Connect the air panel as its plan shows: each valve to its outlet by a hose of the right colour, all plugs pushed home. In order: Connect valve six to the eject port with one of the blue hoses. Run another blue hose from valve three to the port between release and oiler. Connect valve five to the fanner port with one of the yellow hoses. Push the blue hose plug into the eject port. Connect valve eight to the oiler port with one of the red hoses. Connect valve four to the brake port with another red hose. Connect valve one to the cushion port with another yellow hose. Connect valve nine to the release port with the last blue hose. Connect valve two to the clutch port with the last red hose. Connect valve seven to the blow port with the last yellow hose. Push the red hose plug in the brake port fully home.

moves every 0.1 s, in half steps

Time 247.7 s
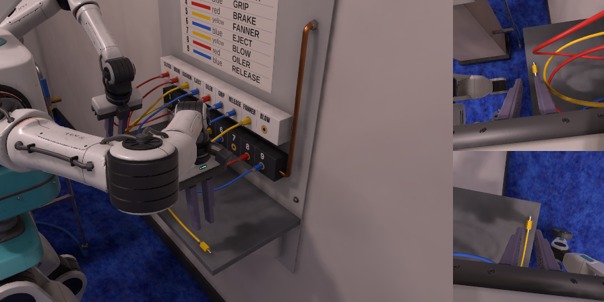C532 R484656412507599491422500437026e470572345 L413649499474590534579499561026e389546524

R500522500 L496560530
R500506500 L498540522
L499518512
hold
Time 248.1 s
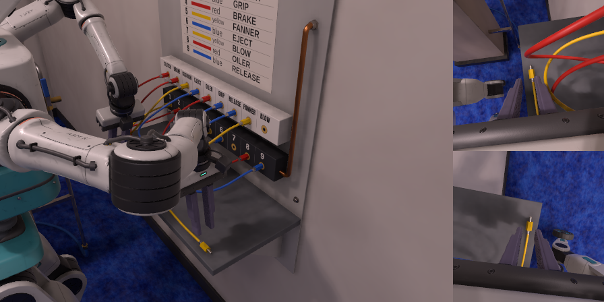C532 R484659412507599492422501437026e470573345 L412659504474590534579500561026e390551526

L500500500
hold
R500502500
R500508500500502502500 L500506504
R500514498 L501514508
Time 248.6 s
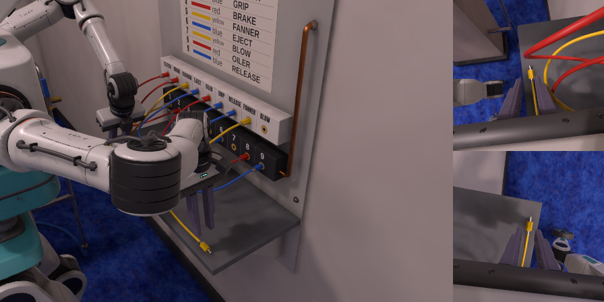C532 R484660412507599492422500438026e471573345 L412660504474590534579499561026e390551526

R500520496500500500500 L499522514
R502526496500500498503 L497528516500498500503
R502530498 L495530514500498500503
R502530498 L495530512500500500503
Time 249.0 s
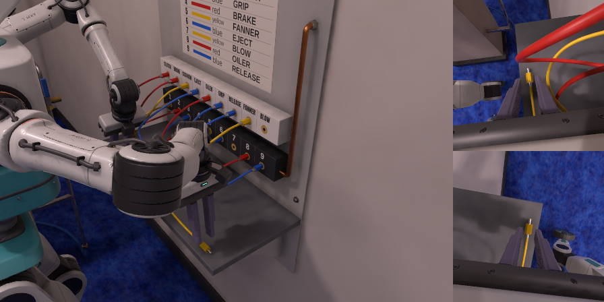C532 R484666411507599492422500438029e471574346 L411666508474590534579500562029e390555528

R500530498 L495532512500500500495e501526512
R500530498500500500495 L495530508e497536518
R502524500 L495524506e497528514
R500516500 L496516504
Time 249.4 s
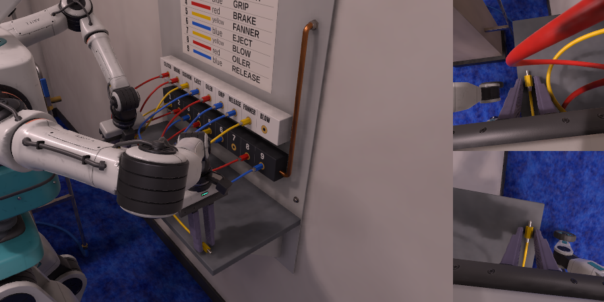C532 R484672411507599491422500438024e472576347 L410672509474590534579500562025e390561531

L498508502
hold
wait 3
R502502500500500500476 L500500500500500500475
R502502498
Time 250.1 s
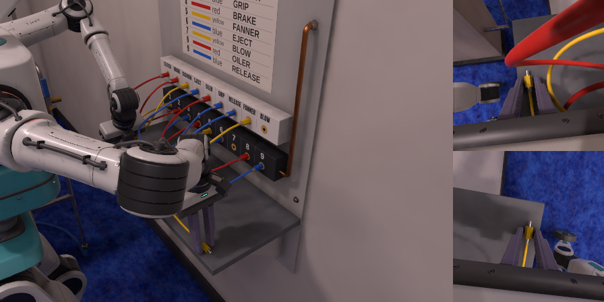C532 R484672411507599492422501438024e472576348 L410672510474590534579499562025e390562531

hold
hold
hold
hold
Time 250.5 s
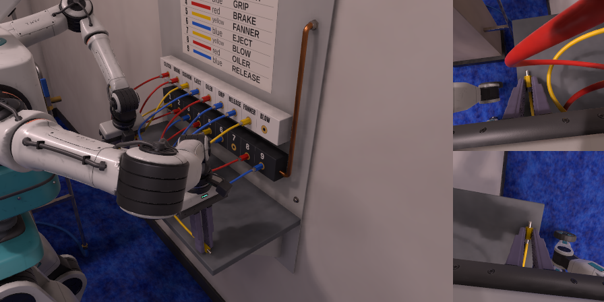C532 R484673411507599492422501438014e472576347 L410672510474590534579499562014e390562531

hold
R498484500500498500500 L501486492
R496468498 L505468484
R492452495500496500500 L506452473502502500500
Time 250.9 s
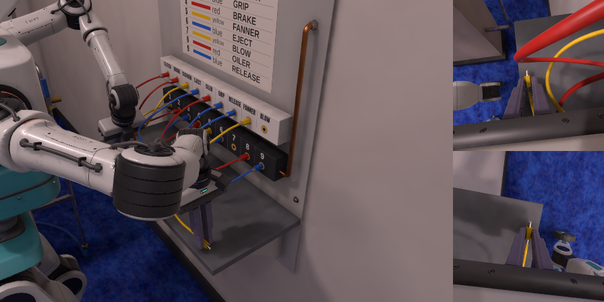C532 R483668410508599492423501437014e471575346 L411668507474590534579499561014e390560530

R489444493498492500500 L505442467
R489440493498490500500 L505436465500504502500
R489440491498490500500 L505438465500506502500
R489440491500488500500 L505438467500506500500
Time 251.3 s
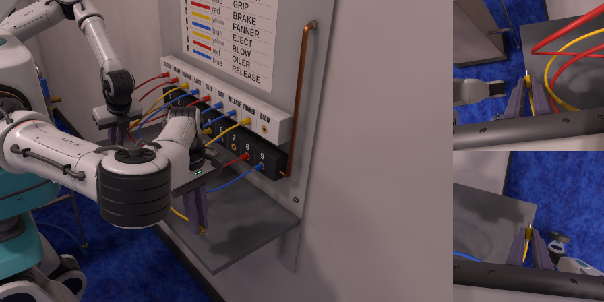C532 R481654408509599492428501431014e468574341 L412654499475590536581499558014e390552526

R491438493500486500500 L506436469500508500500
R494436495498484500500 L508436471500510502500
R496436494498484502500 L510436473500512502500
R498436496500482502500 L512436475500516500500
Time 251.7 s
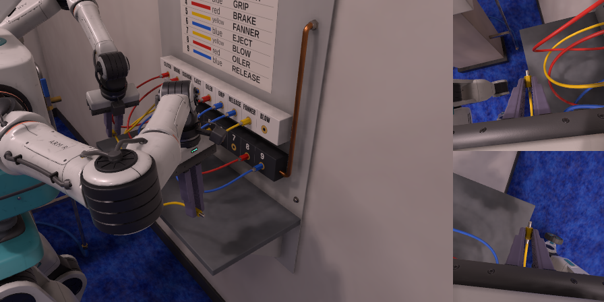C532 R480640407509599493437501422014e465572337 L414639493478590538586499551014e389545523

R500434498500480500500 L514434477500518500500e490464481
R502432500498478500500 L516434479500520502500e490464479
R506430503498476500500e500476504 L522432480500524502500
R513432507500474500500 L529432484500528500500
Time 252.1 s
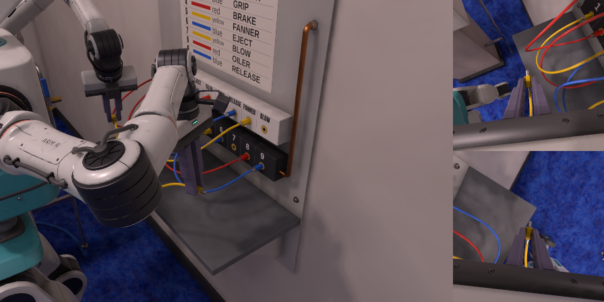C532 R481624407511599495452501412014e464569337 L418624488485590541594500535014e386537518

R515434511500474500500 L531434485500530500500
R515446515500474500500 L533444487500532500500
R519458516500472500500 L537454487500532498500
R522464518500472500500 L545460484502530496500
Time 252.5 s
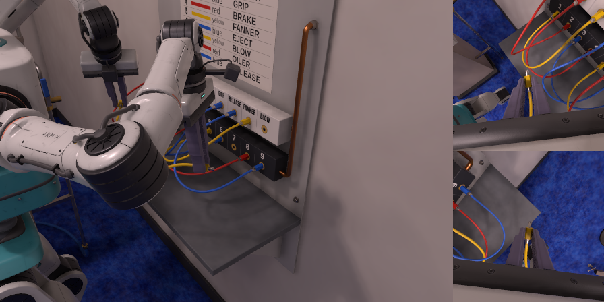C532 R485613411511599497472501404014e466565340 L425612485496590543599499511014e385533516

R524468522500472500500 L551464486502530496500
R528474526500472498500 L557470487500532494500
R530478528500472498500 L561476489500532494500
R530484528500472500500 L563482489500532494500
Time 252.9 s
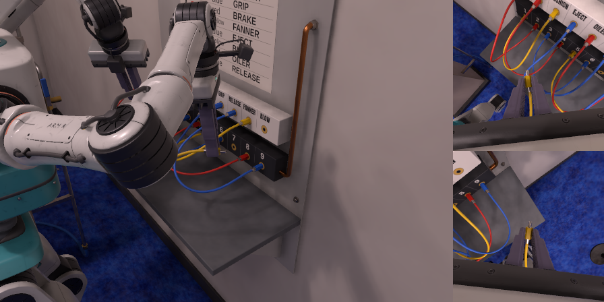C532 R491607416512599500494500400014e468561345 L438606482510590543599495487014e386533513

R528492528500472500500 L563490489499530492500
R527498530500472498500e508486521 L561496489499530492500
R525500530502472498500 L559498487497532492500
R523500530502474500500 L561500489495532490500e504506506
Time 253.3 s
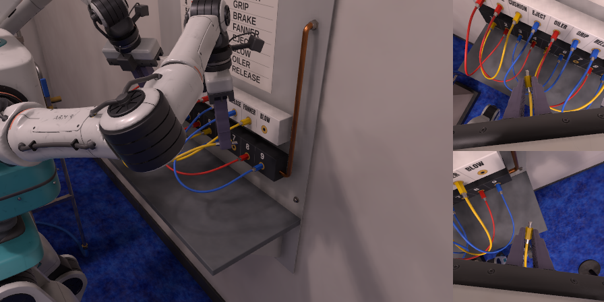C532 R497607423512599502516501401014e470558350 L452605479524590537593490463014e389535512

R523502532500474500500 L561500491495530490500
R521502534500474498500 L561500491495530492500
R521502538500474498500 L561500491495530492500
R523504540500474500500 L563500491495530490500
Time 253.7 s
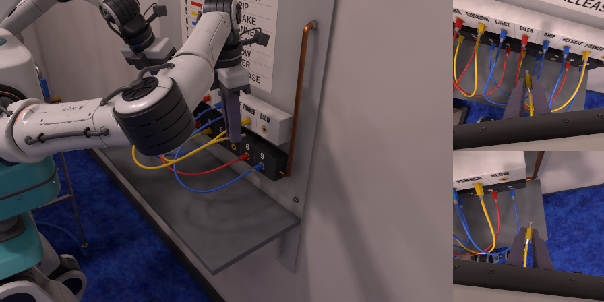C532 R502607430511599504535500406014e473557357 L466605477537589527581483444014e390538514

R524506542502474500500 L564506493495530488500
R524512544502476500500 L564516495493530489500
R524516546500478500500 L560524495491528491500
R519516541500482498500 L548524498493522493500
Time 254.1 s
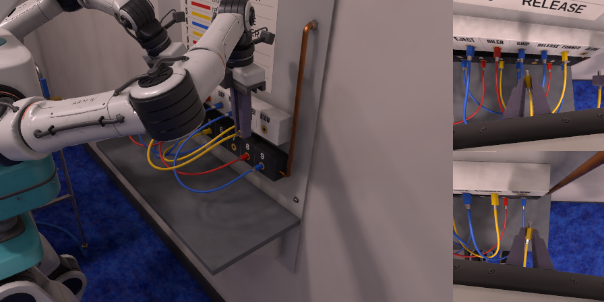C532 R507610440509599506552500414014e476557366 L479609475547587513565475429014e392545517

R514512527500488498500 L534520499496514494500
R507506513 L516510499498508496500
R502502504502498500500
hold
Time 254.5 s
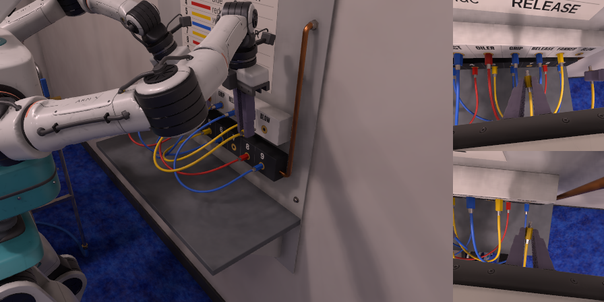C532 R509611443510599507555501417014e477557369 L483611475550586509561472426014e393548519

L500500498
hold
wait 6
L500502500
R500502502500498500500 L504508500498502500500
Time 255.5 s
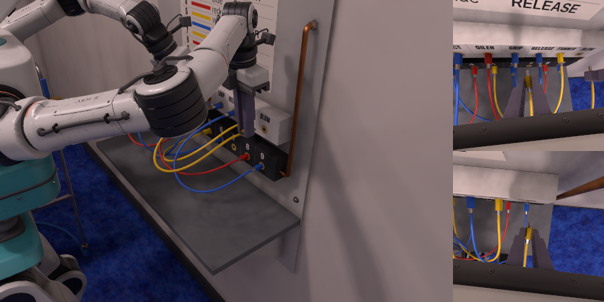C532 R509611443510599507555501417014e477557369 L483611475550586509561472426014e393548519

R502504506 L508518499498504500500
R505508510498496502500 L512526499500504500500
R505508512498494502500 L512534497500506500500
R503508510500494500500 L512538497
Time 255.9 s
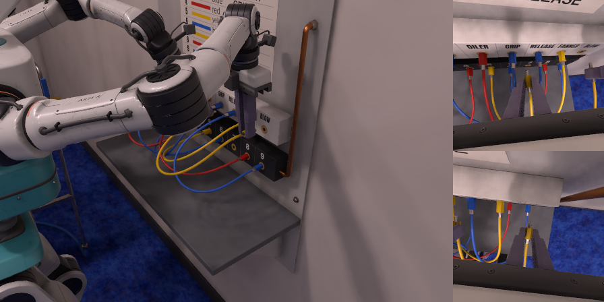C532 R510613445508599507558501419014e478557371 L485616475550586507558472424014e395552519

R505506508 L514536497500502500500
R505506508500496500500 L514536495500502500500
R505506508500496500500 L514536497
R505506510 L512536497500502500500
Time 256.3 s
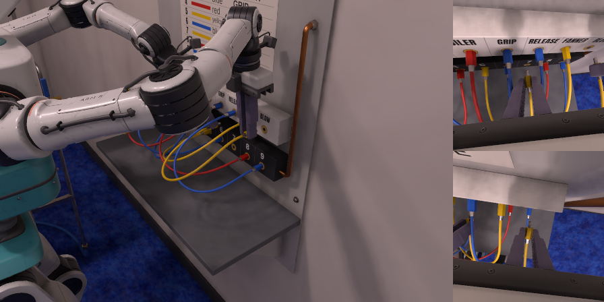C532 R511614446508599507561500420014e478558373 L488625474550586506557472423014e397557518

R507504507500498500500 L512534497
R506504505 L514536497
R504504506 L514536497
R504504506 L514536497
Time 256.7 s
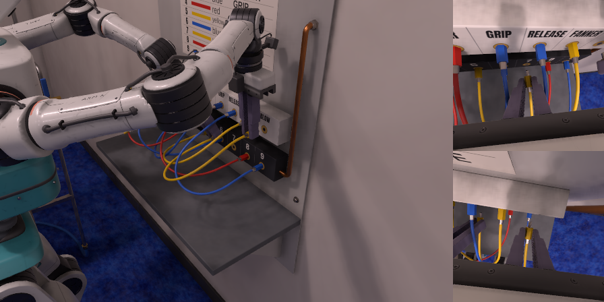C532 R512615448508599507561501421014e478558375 L491633473550587506557472423014e400562516

R504502506 L514536499500500498500
R506502505 L516536499
R506502505 L516532499
R504502504 L512526499
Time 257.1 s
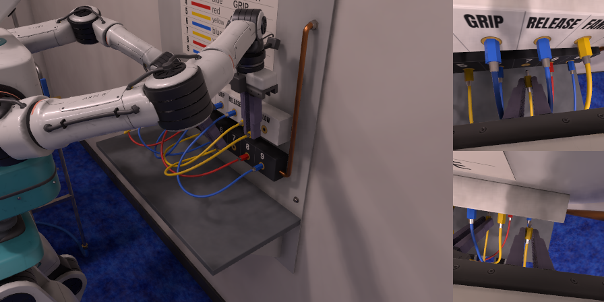C532 R513616449508599507561500421014e479559376 L494641473550586505557472423014e402567514

R504502504 L508518499
L504508500
hold
hold
L500500500
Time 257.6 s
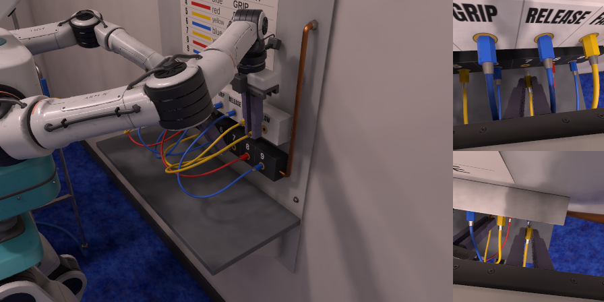C532 R514616450508599507561500421014e479559377 L495643473550586505557472423014e403568513

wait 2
R502498502 L504500504
R506498503 L507500507
R506500503 L507500507
R506500502 L507498507
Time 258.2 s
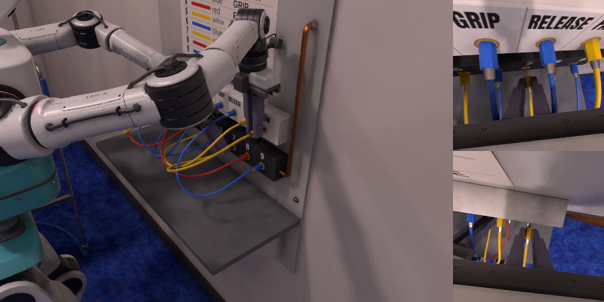C532 R515616450508599507561501421014e479559378 L496643474550586505557472423014e403569513

R504498502 L504498506
R502500502
R502500504e498492502 L504500504
R504500504 L506500503
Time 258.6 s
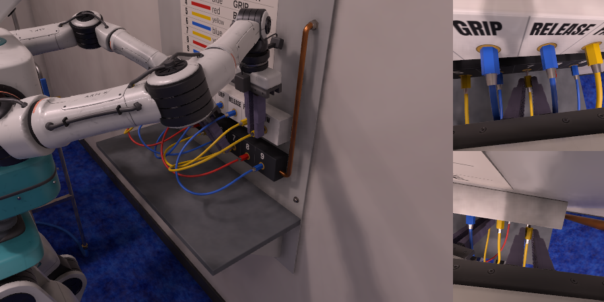C532 R516616451508599507561500421014e479558379 L497643475550586505557472423014e403569512

R506498503 L504500504
R504502504 L504500504
hold
hold
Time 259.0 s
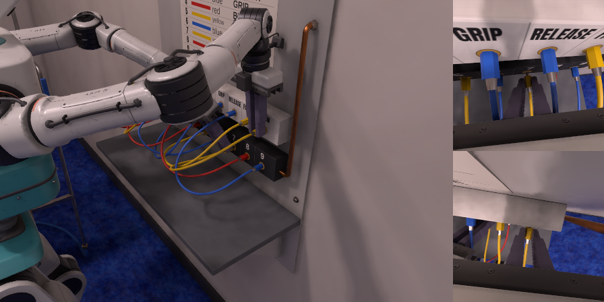C532 R516616451508599507561500421014e479558380 L498643475550586505557472423014e403569512

R502500502
R504500504 L504500504
R509500507502500498500 L509500507
R511500509 L511500509502500498500
R513500509 L513500511
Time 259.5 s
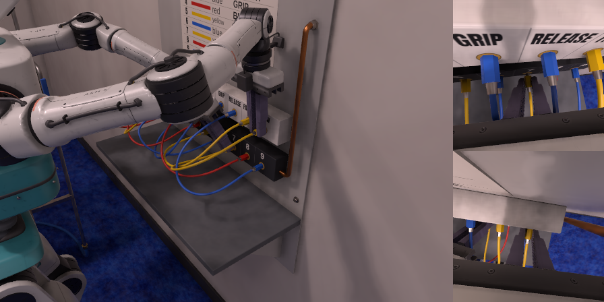C532 R517616452508599507561500421014e479558380 L499643476550586505557472422014e403570512

R513500511502500498500 L513500511502498498500
R515500513504500496500 L515500513
R517500515 L517500515504498496500
R519500516 L519500516
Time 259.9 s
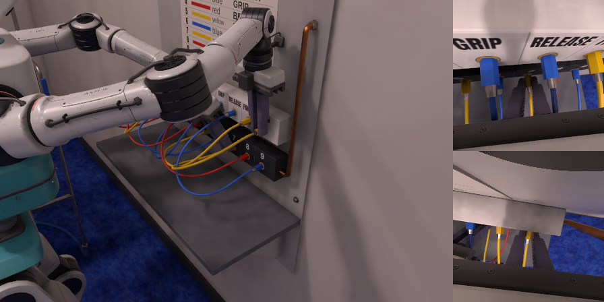C532 R518616452509599507561500421014e479558382 L499643476550586506557473423014e404570511

R519500514504500496500 L522500518
R519500516505500494500 L521500516502498494500
R522500518
L522500518
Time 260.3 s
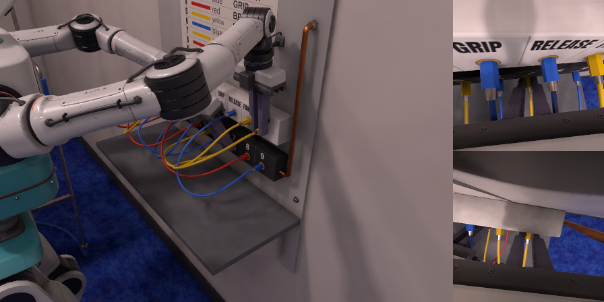C532 R518616453508599507561500421014e479558383 L500643477550586507557472423014e404571510

hold
hold
R517500513 L517500513502500496500
R511500509504500496500 L511500509
R506500505 L506500505502500498500
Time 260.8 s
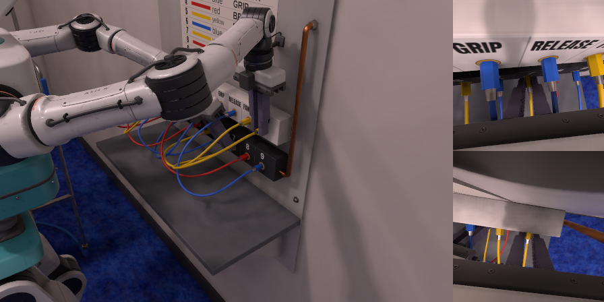C532 R518616453509599507561500421014e479558382 L500643477550586506557472423014e404570511

R500500502502500498500 L500500504
R496500498502500500500 L496500500500500500500
R492500497 L492500497
R492500495500500502500
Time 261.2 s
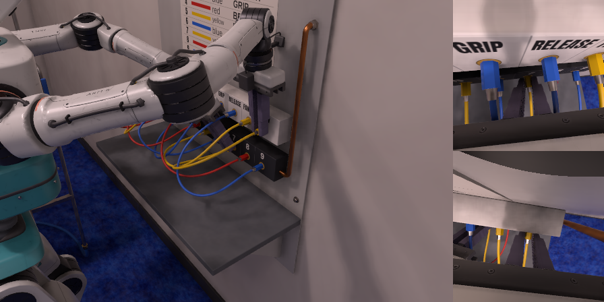C532 R518616453510599508561500421014e479558380 L500643477551586506557472423014e403570512

L492500495
L492500495498500502500
hold
hold
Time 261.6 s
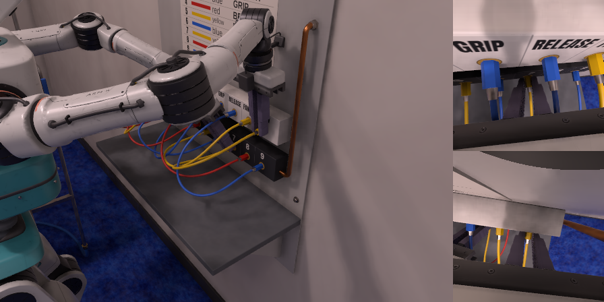C532 R518616453510599508561501421014e479558380 L500643477551586506557472423014e403570512

R494500497498500502514 L494500497500500502515
R496500498496500502512 L496500498500500502508
hold
R496498498 L494498498
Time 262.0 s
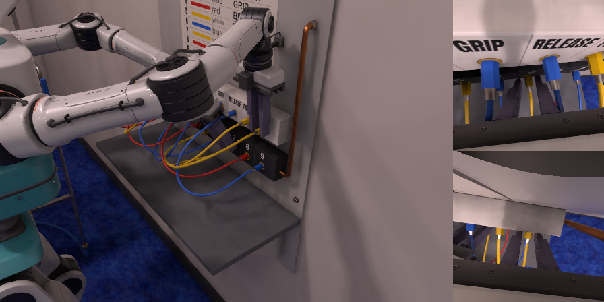C532 R518616452509599507561500421026e479558381 L499643477550586506557472423024e403570512

R498486498 L488486495
R498470498 L482470495
R492458495 L471454494
R489450491500500500505 L465444493
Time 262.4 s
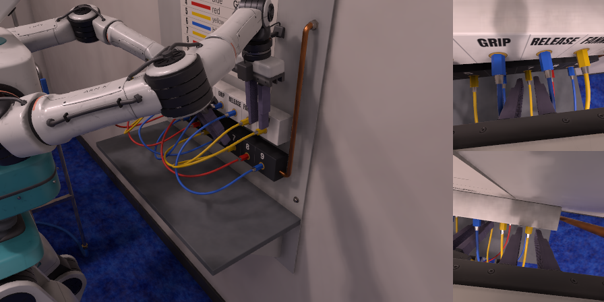C532 R517609452509599507561500421026e478556381 L494635475551586506557472422022e401565514

R487450483502500500500 L461440493
R484456475502500498516 L461440493
R481460467504500496500 L463440493
R481464461503500494510 L463440493
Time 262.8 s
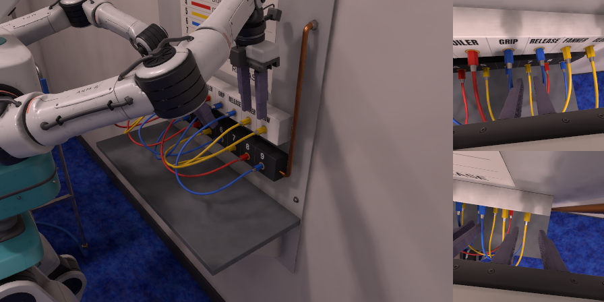C532 R513599446512599509561500421052e477553375 L486622474551586506557472423022e397556519

R480468457503500494500e486490447 L463440493
R478472458506500496509 L463442495500500502505
R478476456506500496500 L460446499e475460508
R478476456504500496508 L452448506502500504515
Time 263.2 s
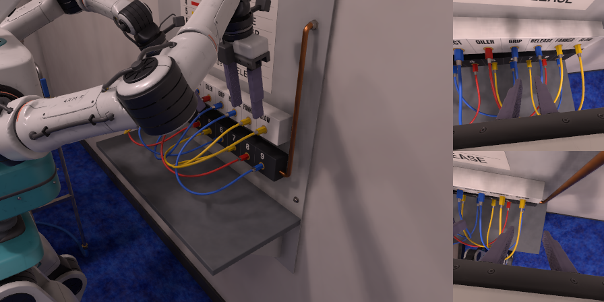C532 R508593436517598513561501421069e473552362 L477609474550586506557473422037e391548522

R478478456504500496500 L447450510504500506500
R478482456504500496509 L445452517507500507510
R478484454504500496500 L445456519509500507500
R476486452504500496508 L444462523509500509509
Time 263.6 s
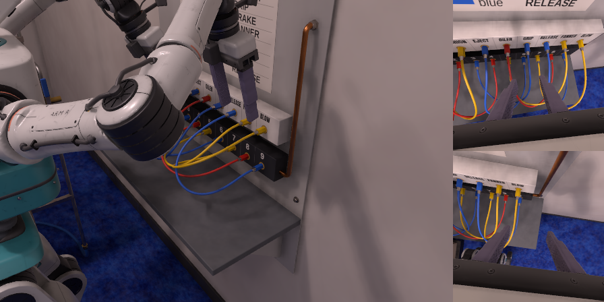C532 R503588426521596517561501421086e470555351 L465598478546588511558479421056e384540525

R476488450503500494500 L444468525507500509500
R478492450503500494504 L444472527507498507510
R483496459 L442474529507498507500
R488498473502500500500 L440476531507500509509
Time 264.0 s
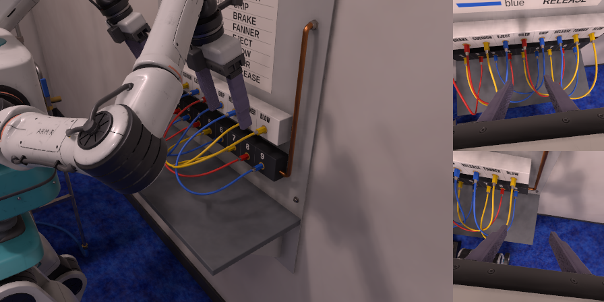C532 R498587416525595519561500421090e465560341 L452592484541590516559487420075e376535529

R493500487 L441478535507500511500
L439480537507500511510
L437484539507500511500
L437490541507500511505e456492522
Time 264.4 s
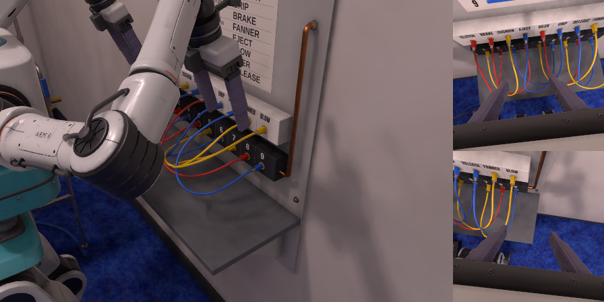C532 R498587415524595520561501421090e464561340 L438588493535592520559496420091e367533534

L451494534505500510500e463494517
L468498523502500506500
L483500511502500504500
hold
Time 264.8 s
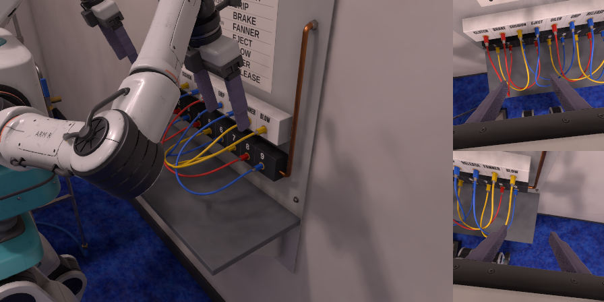C532 R498587415524595519561501421090e465561340 L432587497531592522559499419090e361533537

hold
hold
L507502517498500502490
L513504539494500504474
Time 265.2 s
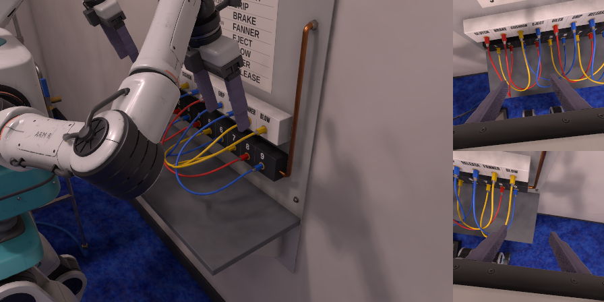C532 R498587415524595519561501421090e465561340 L433587500530593521559499419090e361533538

L521510556493500507500
L526516566493500507461
L528520568491500507500
L529522566491500507471
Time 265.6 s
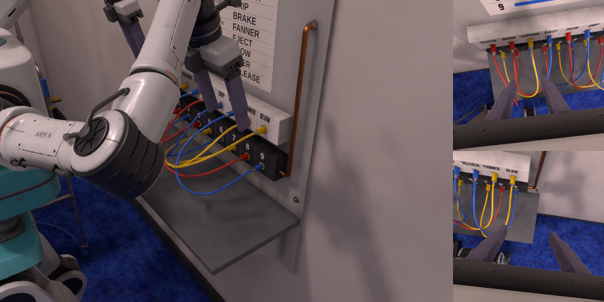C532 R498587415524595519561501421090e465561340 L439591514525596514559497420041e361540543

L531526566493500507500
L533528565492500505490e511522507
L533530563492500505500
L533534561492500505496
